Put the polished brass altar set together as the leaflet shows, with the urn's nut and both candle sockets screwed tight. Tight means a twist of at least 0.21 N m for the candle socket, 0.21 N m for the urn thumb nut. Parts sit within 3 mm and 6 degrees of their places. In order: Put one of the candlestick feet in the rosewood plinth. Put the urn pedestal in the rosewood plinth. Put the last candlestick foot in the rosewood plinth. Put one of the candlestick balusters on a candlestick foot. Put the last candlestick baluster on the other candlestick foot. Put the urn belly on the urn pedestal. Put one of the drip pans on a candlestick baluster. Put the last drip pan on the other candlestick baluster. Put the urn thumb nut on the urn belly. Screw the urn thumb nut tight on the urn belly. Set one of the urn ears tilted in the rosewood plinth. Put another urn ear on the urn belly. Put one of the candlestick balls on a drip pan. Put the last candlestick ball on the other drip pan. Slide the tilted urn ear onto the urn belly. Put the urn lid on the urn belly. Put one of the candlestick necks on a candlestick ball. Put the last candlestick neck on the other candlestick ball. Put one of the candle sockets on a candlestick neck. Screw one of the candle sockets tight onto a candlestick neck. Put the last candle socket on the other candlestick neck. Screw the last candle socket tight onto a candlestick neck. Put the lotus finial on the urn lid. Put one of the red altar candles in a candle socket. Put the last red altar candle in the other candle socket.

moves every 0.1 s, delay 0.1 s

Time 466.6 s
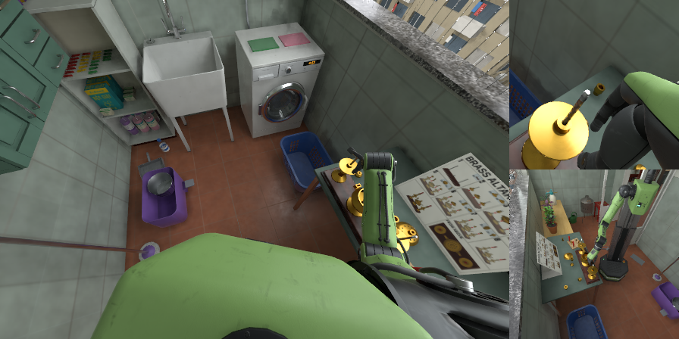C561 R612662339497600506581499559017t515524624i515569625m507543574r490540566e579623249

B470500498
B457500500
B447500500
B439500500
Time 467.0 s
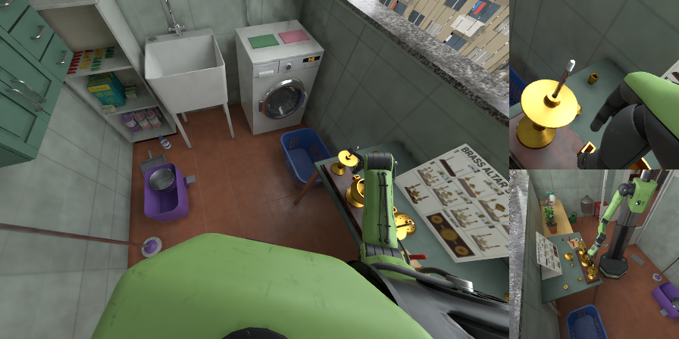C562 R612662339497600506581499559017t515524624i515569625m507543574r490540566e579623251

B436500500
B435500500
B437500500
B441500500
